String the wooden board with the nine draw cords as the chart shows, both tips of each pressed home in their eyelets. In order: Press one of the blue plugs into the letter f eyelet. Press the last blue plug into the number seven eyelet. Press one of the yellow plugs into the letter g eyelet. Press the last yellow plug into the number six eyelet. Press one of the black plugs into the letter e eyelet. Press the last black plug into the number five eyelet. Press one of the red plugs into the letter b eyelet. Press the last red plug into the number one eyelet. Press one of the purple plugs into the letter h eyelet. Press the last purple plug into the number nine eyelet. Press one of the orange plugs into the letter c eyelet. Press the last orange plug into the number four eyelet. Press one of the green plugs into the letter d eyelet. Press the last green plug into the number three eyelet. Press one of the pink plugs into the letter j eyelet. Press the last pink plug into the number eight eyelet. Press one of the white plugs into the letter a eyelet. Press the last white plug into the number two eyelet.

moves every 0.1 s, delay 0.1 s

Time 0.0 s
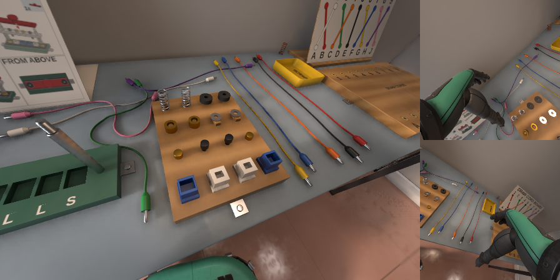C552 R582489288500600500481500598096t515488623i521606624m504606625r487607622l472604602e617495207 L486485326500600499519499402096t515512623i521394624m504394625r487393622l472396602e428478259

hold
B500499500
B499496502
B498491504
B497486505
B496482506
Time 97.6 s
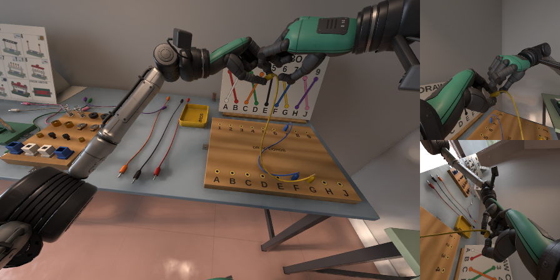C544 R533524336477579557408463513013t517527607i517567608m506543574r490540566l479540559e623525254 L531527339586547480451565443001t515465624i516442625m507455563r490457556l478458551e435561277

R498505503499506508500
R499503502500505506500
hold
R500500500500501501500
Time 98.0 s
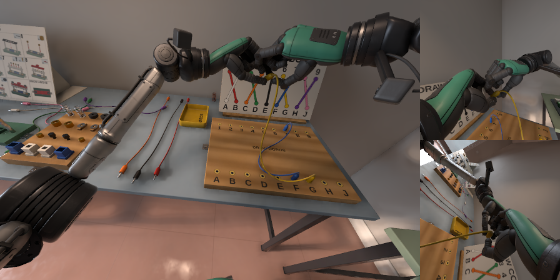C544 R532526338473577558414454521013t517527607i517567608m506543574r490540566l479540559e624528253 L531527339586547480451565443001t515465624i516442625m507455563r490457556l478458551e435561277

hold
hold
Rt500503500i500497500
Rt500505500i500495500
hold
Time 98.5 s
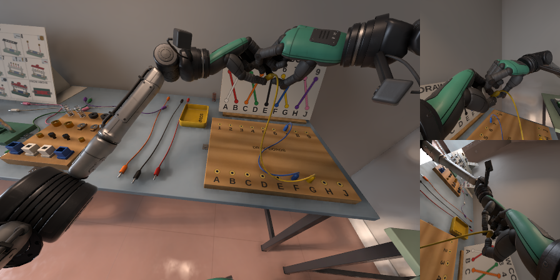C544 R532526338473577558414454521011t517529607i517566608m506543574r490540566l479540559e624528253 L531527339586547480451565443001t515465624i516442625m507455563r490457556l478458551e435561277

Ri501495500
Ri501495500
Rt500502500i500495500
Rt500497500i500495500
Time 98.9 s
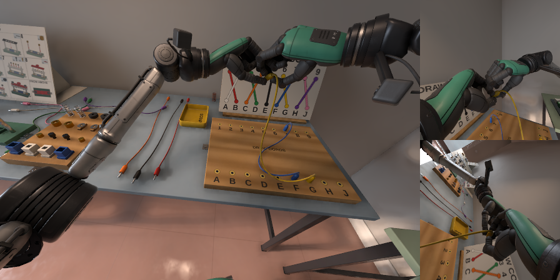C544 R532526338473577558414454521004t517532607i518559608m506543574r490540566l479540559e624528253 L531527339586547480451565443001t515465624i516442625m507455563r490457556l478458551e435561277

Ri500495500
Rt500502499i500498499
Rt501507497i501496496m500500498r500500498l500500498
Rt501510496i501493495m500500497r500500497
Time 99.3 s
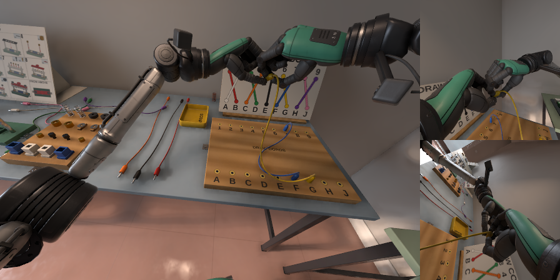C544 R532526338473577558414454521003t517531607i518556608m506543574r490540566l479540559e624528253 L532527339586547480451565443001t515465624i516442625m507455563r490457556l478458551e435561277

Ri502492495m500500497r500500497l501500497
Rt501509496i502491495m500500497r500500497
Ri502490495m500500497r500500497l501500498
Rm500500497r500500497l500500498
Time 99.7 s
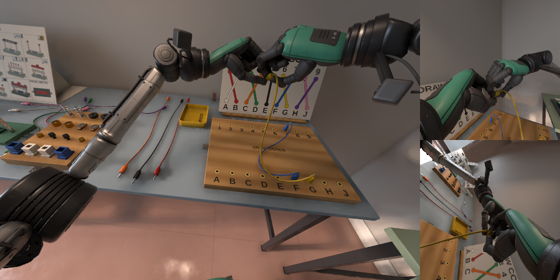C544 R532526338473577558414454521001t518534606i519557608m507544570r490540562l479540556e624528253 L531527339586547480451565443001t516465624i516442625m507455563r490457556l478458551e435561277

Rm500500497r500500497l500500498
hold
Rm500500497r500501497l500501498 Lt501491497i501507498
Lt500497499i500502499
Lt500501500i500499500
Rm500501498r499501499l500501499 Lt500501500i500499500
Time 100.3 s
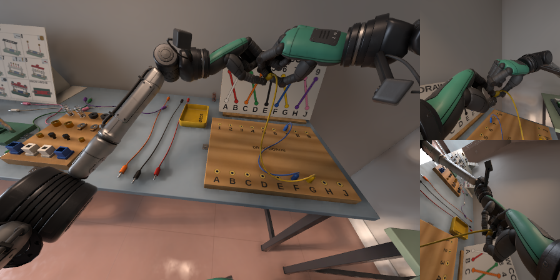C544 R532526338473577558414454521001t518534606i519557608m507544565r490541557l479541553e624528253 L531527339586547480451565443001t515465624i516442625m507455563r490457556l478458551e435561277

Lt501502500i500498500
Lt501502500i500498500
Ri502490494r500502499l500500499 Lt500505500i499495500m500500502r500501501l500501501
Li499495500r500502504
Lm500501507l501502505
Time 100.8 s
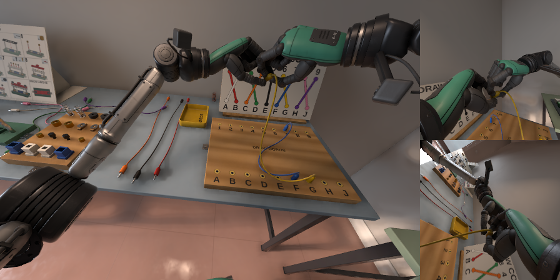C544 R532526338473577558414454521002t518534606i519557608m507545563r490542556l478542551e624528253 L531527339586547480451565443007t516469624i516438625m507455563r490458556l478459551e435561277

Li500498500m499501504r500501507l501501504
Lm500502505
Lm500501504r500500504l500500502
Lr500500502
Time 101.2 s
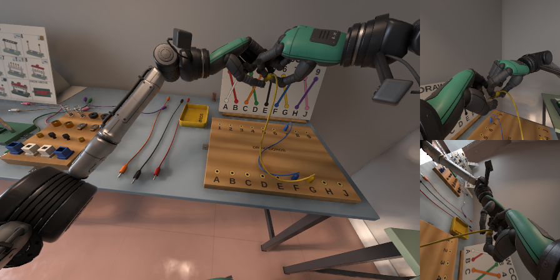C544 R532526338473577558414454521002t518534606i520557608m507545563r490543556l478541551e624528253 L531527339586547480451565443011t515472624i515434625m506457569r490460564l478460556e435561277

L499500501m500500502l500500502
L499501502m499499502r500500501
L499505507l500500502
L498509513
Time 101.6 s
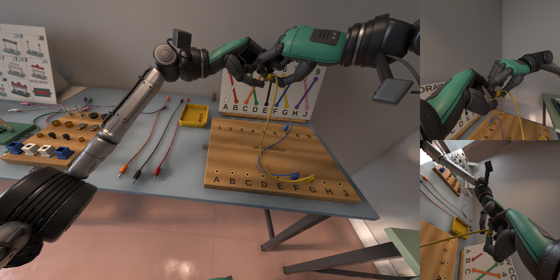C544 R532526338473577558414454521002t518534606i520557608m507545563r490543556l478541551e624528253 L531527339586547480451565443011t515472624i515434625m507458572r490460566l478460558e435561277

L494511517m500499501l501500501
L490509518
L488503515
L489499510l500501500
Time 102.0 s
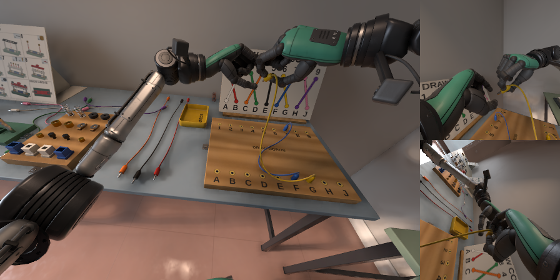C544 R532526338473577558414454521002t518534606i520557608m507545563r490543556l478541551e624528253 L529531346586547480451565443012t515472624i515434625m506457574r490460566l479460559e437560278

L493499504
hold
hold
hold
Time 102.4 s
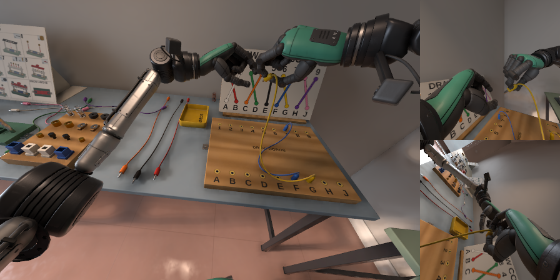C544 R532526338473577558414454521002t518534606i520557608m507545563r490543556l478541551e624528253 L526531348586547480451566443012t515472624i515434625m506456574r490460566l478461559e437559278

L495497501
R500500500 L489494502
R503503502497501501500 L482492501499497502500e484494500
R507508505493503501500 L477492499498494505500e474494498
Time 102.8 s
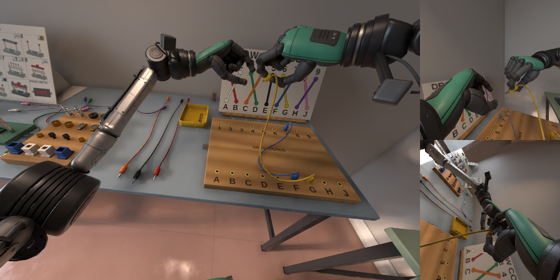C544 R532527338473577558414454522002t518534606i520557608m507545563r490543556l478541551e624528253 L522530349586547480451565442012t515472624i515434625m506456574r490460566l478461559e436559278

R512514510489506501500 L475494494496490510500
R517520515484508501500 L477499490494486513500
R522525518480510502500 L479502486493483516500
R525528519478511502500t502508497 L480505484493482518500
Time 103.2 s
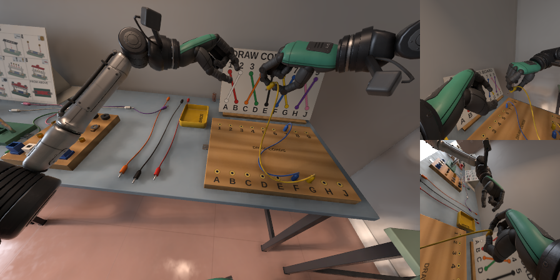C544 R538534343476587543418458539002t518534606i520557608m507545563r490543556l478541551e623528254 L512529347580560491452553430012t515472624i515434625m506456574r490460566l478461559e422556276

R526529519477512502500 L481506483492481519500
R526529520477512502500e496493513 L482507483492481520500
R526529520478512502500e494494516 L482507484492481520500
R526530520478512502500e492493518 L482507485492480519500
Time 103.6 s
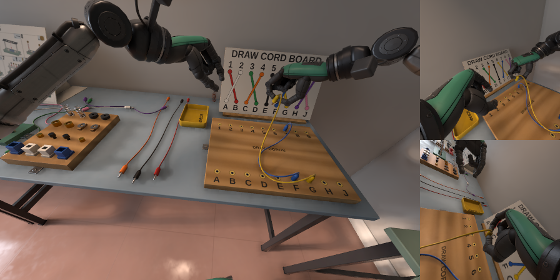C544 R550548351478596515428474564002t518534606i520557608m507545563r490543556l478541551e622524258 L503533340560580504463531412012t515472624i515434625m506456574r490460566l478461559e407545272

R525529520479511502500e490492519 L482506485492480519500
R524529518481510501500 L483507484492480519500
R520529515485508501500 L483508485491480520500
R517528513490505501500 L483507485491481520500
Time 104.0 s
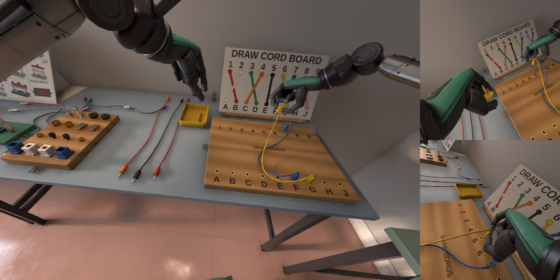C544 R560561358475596489440494580002t518534606i520557608m507545563r490543556l478541551e618521266 L494536334534594508486513402012t515472624i515434625m506456574r490460566l478461559e404533272

R513527509495503500500 L483508485491481519500
R510525506 L483510485492479517500
R507519504 L481512484494478513500e510482503
R504512503 L479514483495476509500e502477497
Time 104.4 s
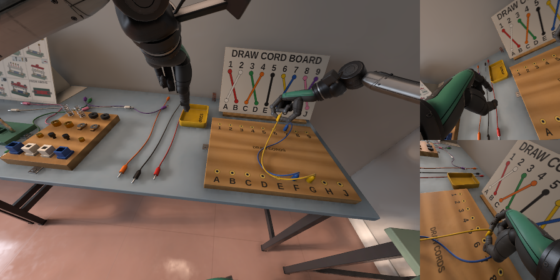C544 R565572362474595482443500582002t518534606i520557608m507545563r490543556l478541551e615522271 L484541327507600503515502401012t515472624i515434625m506456574r490460566l478461559e409524274

R501506501 L477517482496474505500e495474492
L476518481497473502500e494474490
L476519481498472500500e493474488
Rt500510495 L476518482499472500500e495473488
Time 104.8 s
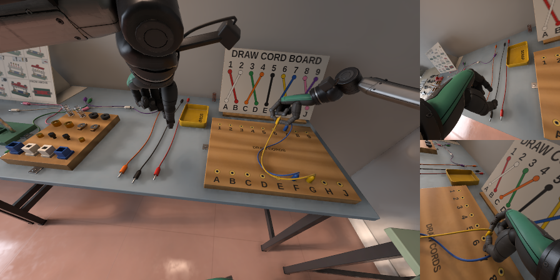C544 R566575362474595483443500582002t518534606i520557608m507545563r490543556l478541551e615523271 L474548319500600501552500415012t515472624i515434625m506456574r490460566l478461559e407514271

Re500502501 L475518482499472500500e498475488
L475518482499472500500e500475488
R501501500 L475520482498472500500e501478489
L476518482499472500500e503476488
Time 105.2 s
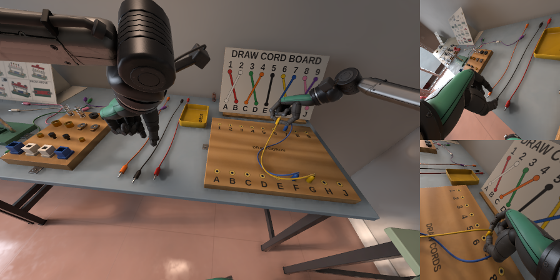C544 R566575362474595483443500582002t517534606i520557608m507545563r490543556l478541551e615523271 L463556312500600501583500444012t515472624i515434625m506456574r490460566l478461559e405503265

L477519482499473500500e504480490
L479519484499475500500e504484492
L483518488499480500500e505488495
L488518491499486500500e502497499
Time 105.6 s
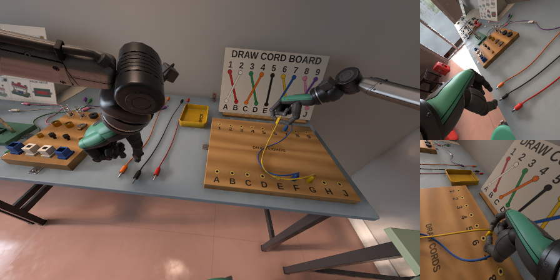C544 R566575362474595483443499582002t517534606i520557608m507545563r490543556l478541551e615523271 L453565305500600501598500480012t515472624i515434625m506456574r490460566l478461559e406494261

L493514495499492500500
L497510498
L500505500
L501502499500500500500
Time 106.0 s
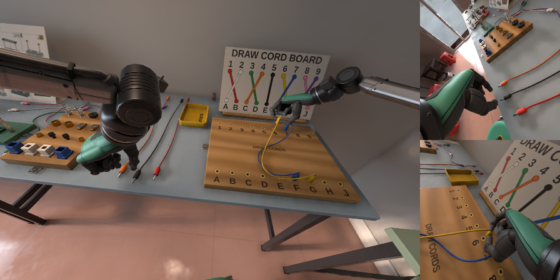C544 R566575362474595483443499582002t517534606i520557608m507545563r490543556l478541551e615523271 L450570303500600500599500490012t515472624i515434625m506456574r490460566l478461559e406494261

hold
L500499500
Rt501511495i501489494
R498500498500500501500i501488493
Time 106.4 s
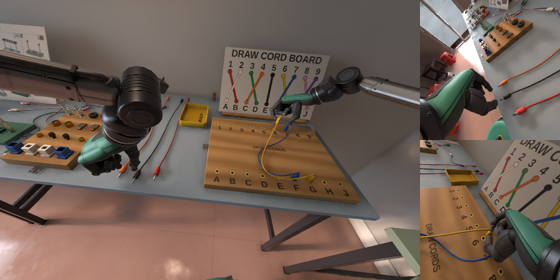C544 R566575362474595483443499582002t517534606i520557608m507545563r490543556l478541551e615523271 L450570303500600500599500490012t515472624i515434625m506456574r490460566l478461559e406494261

R497501497
R498503497501500501500
R498504498501500501500
R499504498
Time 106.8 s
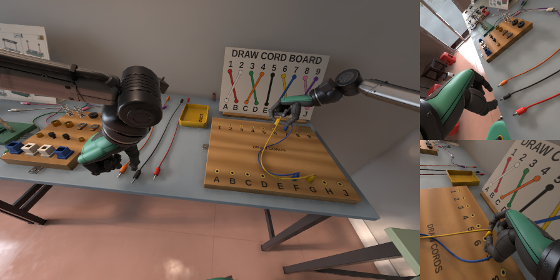C544 R565576361473595484443498582001t517534606i521556609m507545563r490543556l478541551e615523270 L450570303500600500599500490012t515472624i515434625m506456574r490460566l478461559e406494261

R500504499
R500505500
R500504500
R500504500
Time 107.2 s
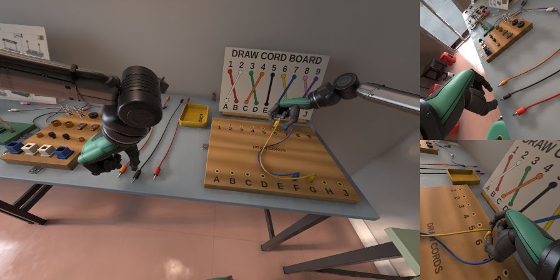C544 R565578361473595484443498582001t517534606i521556609m507545563r490543556l478541551e616524270 L450570303500600500599500490012t515472624i515434625m506456574r490460566l478461559e406494261

R500503500
hold
hold
R500502500t503514493i500486491
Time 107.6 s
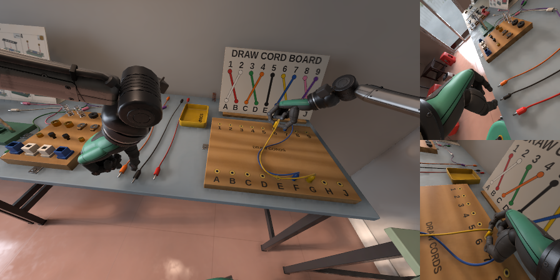C544 R565579361473595484443498582001t516534606i521557609m507545563r490543556l478541551e615524270 L450570303500600500599500490012t515472624i515434625m506456574r490460566l478461559e406494261

R500504500t503520488i501481486
R500506499t503521487i502480485
R501509499t503521487 L500500500
R501510500
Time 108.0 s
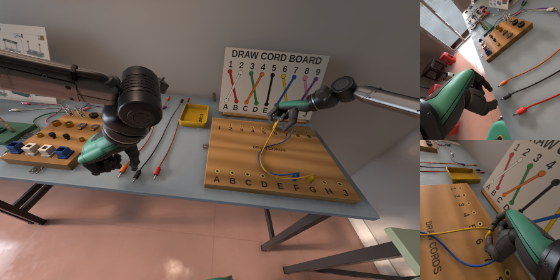C544 R565580361473595484443498582001t517534606i519557609m507545563r490543556l478541551e616524271 L450570303500600500599500490012t515472624i515434625m506456574r490460566l478461559e407494261

R501511500500500500500e499498502
R501511500
hold
hold
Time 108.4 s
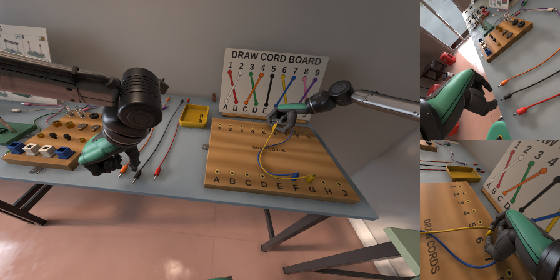C543 R565582362472595484443497582001t517534606i519557608m507545563r490543556l478541551e615524271 L450571303500600500599500490012t515472624i515434625m506456574r490460566l478461559e407495261

R500506499
hold
hold
R501505500t503519489i503482487m500500501r500500501l500500501 L501507503500501500500
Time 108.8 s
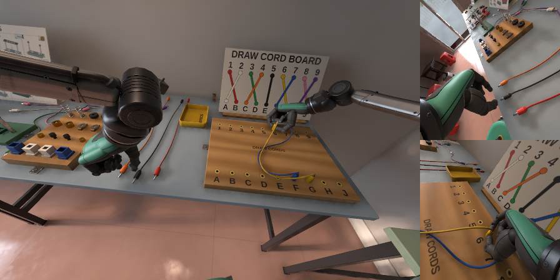C543 R565582362472595485443497582001t517534606i519557608m507545563r490543556l478541551e615524271 L450571303500600500599500490012t515472624i515434625m506456574r490460566l478461559e407495262

R500504500t501510495i501492494m500499505r500499502l501499503 L501516505500502500500
R500503500t500498500i499505498m500501507r500498505l501498507 L501524506500503500500
R500502500t500493500i498510500m500499509r500498508l501499505 L502527507500503500500
R500500500t500492501i498511501m500498505 L501524506500502500500
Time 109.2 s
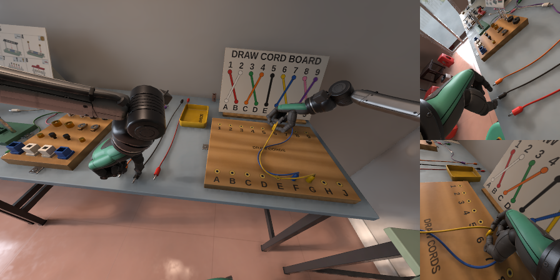C543 R565582361473595484443497582003t517534606i518559607m507545569r490541560l479540556e615524271 L450578305500600500599500486012t515472624i515434625m506456574r490460566l478461559e407497264

R500498500t500494501i499507501m500499504r500499505l500500502 L500519503
R502496501i500502500r500500502 L500512500
R504494503t501500500i500499500r500500501 L500507499e502501502
R507489505l500500501 L500504499e501498500
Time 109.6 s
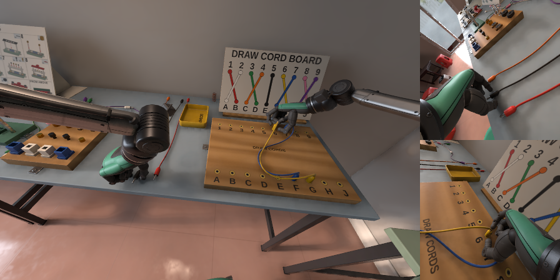C544 R565582362473595484443497582014t517526607i517568608m507543574r490540566l478540558e615524271 L451586306500600500599500485012t515472624i515434625m506456574r490460566l478461559e408501267

R510484507t500501500
R512480508
R511478508
R508482506
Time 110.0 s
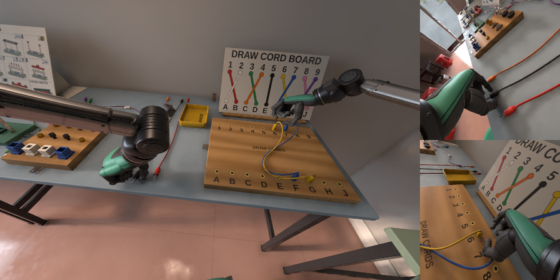C543 R570574365473595484443497582013t517527607i517567608m507543574r490540566l478540559e614523272 L450586306500600500599500485012t515472624i515434625m506456574r490460566l478461559e409501267

R505488505 Lt499500500
R503493503
hold
hold
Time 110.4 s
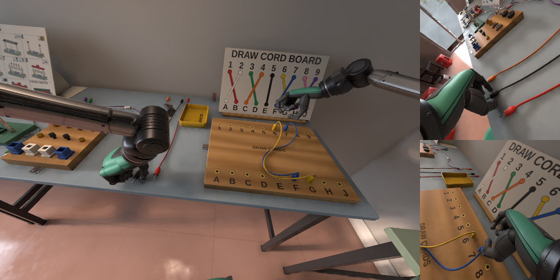C543 R572570367473595484443497582013t517527607i517567608m507543574r490540566l478540559e613521273 L450586306500600500599500485011t515472624i515434625m506456574r490460566l478461559e409501267

Lt500498500i500502500
Lt500496500i500504500
hold
Lt500496500i500505500
Lt500496500i501505500
Li501506500
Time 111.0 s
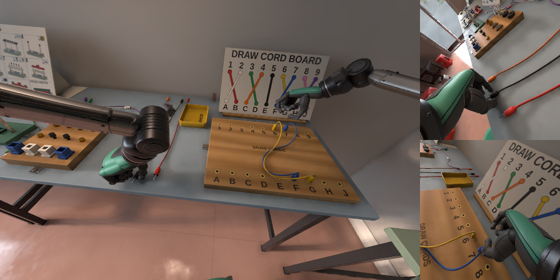C543 R572570367473595484443497582013t517527607i517567608m507543574r490540566l478540559e613521273 L450585306499600501599501485007t515468624i515435626m506456574r490460566l478461559e409501267

Lt500496500i501507499
Lt500496500i501508499
Lt500496500i501509499
Lt499500500i500504499
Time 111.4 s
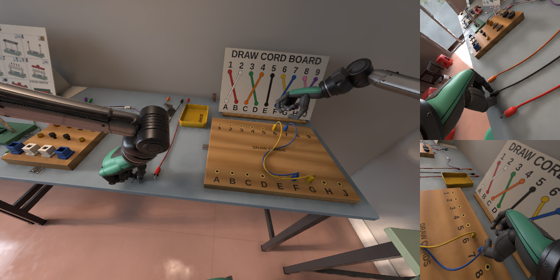C543 R572570367473595484443497582013t517527607i517567608m507543574r490540566l478540559e613521273 L450585306499600501599501486002t515464624i516438626m506456574r490460566l478461559e409501267

Lt500496498i501508497m500500499r500500499
Lt501492497i502512496m500500497r500500497l501499498
Lt501489496i502513495
R500500500 Li502512496m500500497r500500497l501499497
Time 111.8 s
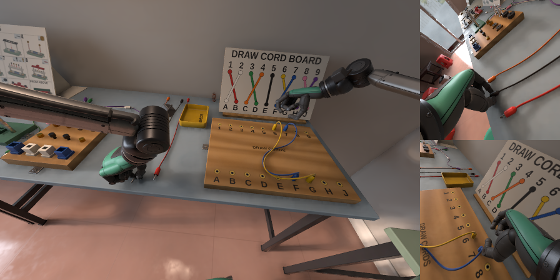C543 R572570366473595484443497582013t517527607i517567608m507543574r490540566l478540559e613521273 L450585306499600500599501486000t515463624i516440626m506456573r490460565l479461559e409501267

Lm500500497r500500497
Lm500500497r500500497l500500498
Lm500500497r500500497l500500498
R499499500 L501503500
